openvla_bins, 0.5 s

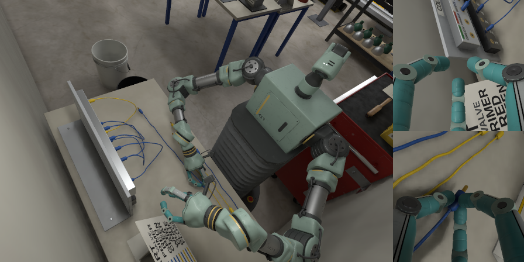R 27 236 1044, 35 90 28, -39 41 -83, 8, tips 0 -14 146, 7 4 143, -11 9 146. L -86 198 685, -81 -15 57, 59 -14 80, 26, tips 0 21 146, 19 -10 146, -18 -11 147. Base. Camera 1018, 20 -53 -83

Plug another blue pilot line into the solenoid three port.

130 124 121 128 128 128 0 128 127 129 129 128 129 127 129 128 128 128 128 128 128 128 49 128 128 128 128 128 128 128 128 128 128 128 128
